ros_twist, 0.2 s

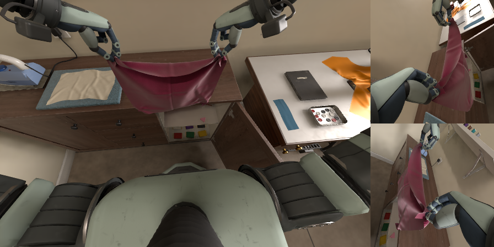R 413 -129 1104, 0 0 -100, 69 72 0, 0, tips 13 38 101, 19 48 104, 4 46 103, -9 36 47. L 415 154 1114, -1 0 -100, -74 67 1, 0, tips 15 -38 102, 20 -48 105, 5 -46 104, -8 -36 47. Camera 113 -6 1328, 42 -4 -91, -9 -100 0

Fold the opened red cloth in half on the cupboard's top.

right_twist: {linear: {x: -0.009, y: -0.001, z: 0.041}, angular: {x: 0.00, y: 0.00, z: 0.00}}
right_gripper: {position: 0.000}
right_thumb: {thumb_x: 0.000, thumb_y: 0.000, thumb_z: 0.000}
right_index: {index_x: 0.000, index_y: 0.000, index_z: 0.000}
right_middle: {middle_x: 0.000, middle_y: 0.000, middle_z: 0.000}
right_ring: {ring_x: 0.000, ring_y: 0.000, ring_z: 0.000}
left_twist: {linear: {x: -0.006, y: -0.009, z: 0.039}, angular: {x: 0.00, y: 0.00, z: 0.00}}
left_gripper: {position: 0.000}
left_thumb: {thumb_x: 0.000, thumb_y: 0.000, thumb_z: 0.000}
left_index: {index_x: 0.000, index_y: 0.000, index_z: 0.000}
left_middle: {middle_x: 0.000, middle_y: 0.000, middle_z: 0.000}
left_ring: {ring_x: 0.000, ring_y: 0.000, ring_z: 0.000}
